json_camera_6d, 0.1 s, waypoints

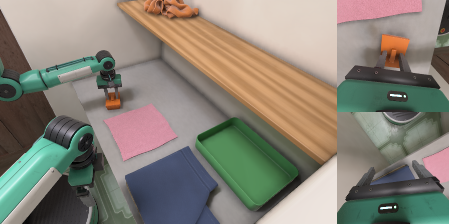R -214 196 554, -5 71 70, -17 -70 69, 110. L -288 -80 1004, -6 70 71, -98 11 -19, 36. Base. Camera 716, 5 -71 -70
{"right": {"position": [-0.214, 0.196, 0.554], "rotation": [-0.984, 0.087, -0.154, -0.170, -0.701, 0.692], "gripper": 0.110}, "left": {"position": [-0.288, -0.080, 1.004], "rotation": [0.213, 0.709, -0.673, -0.975, 0.112, -0.190], "gripper": 0.036}, "base": [0.000, 0.000, 0.000]}

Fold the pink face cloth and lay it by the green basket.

{"right": {"position": [-0.212, 0.195, 0.557], "rotation": [-0.984, 0.087, -0.154, -0.170, -0.701, 0.693], "gripper": 0.110}, "left": {"position": [-0.286, -0.084, 0.999], "rotation": [0.213, 0.708, -0.673, -0.975, 0.113, -0.189], "gripper": 0.036}, "base": [0.000, 0.000, -0.001]}
